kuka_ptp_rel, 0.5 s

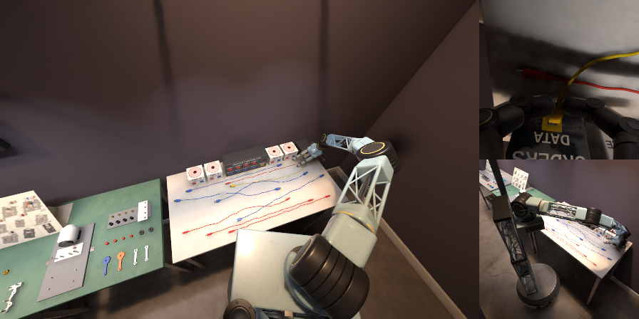R joints 39 88 40 57 -40 39 -131, 894 -253 930, 20 18 -96, -58 82 3, 8, tips 0 -18 158, 30 126 156, 0 14 161, -30 126 156. Torso joints 849. Base. Head 6 53. Camera 14 210 1992, 60 6 -80, 10 -100 0

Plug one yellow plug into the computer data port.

PTP_REL {A1 -0.88, A2 0.48, A3 0.20, A4 -1.49, A5 0.23, A6 0.70, A7 -0.08}
GRIP(0.0)
SET_base({forward -0.1, left 0.0, turn_left -0.06})
